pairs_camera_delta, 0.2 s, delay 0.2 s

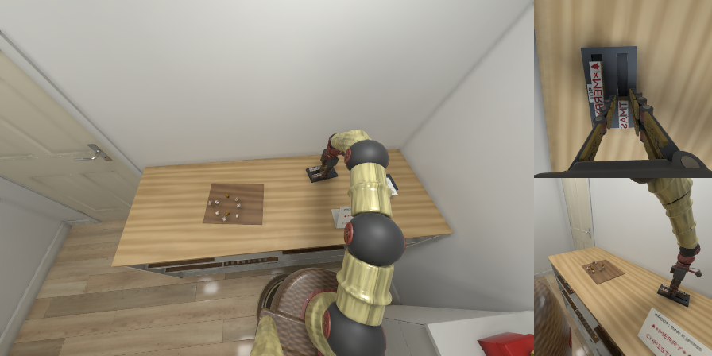R 351 -31 1142, 0 55 83, 28 80 -53, 28. Base. Camera 1833, 0 -55 -84

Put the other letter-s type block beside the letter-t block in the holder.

position x=-7 y=-8 z=-16 | base forward=+0 left=+0 turn_left=+0.0
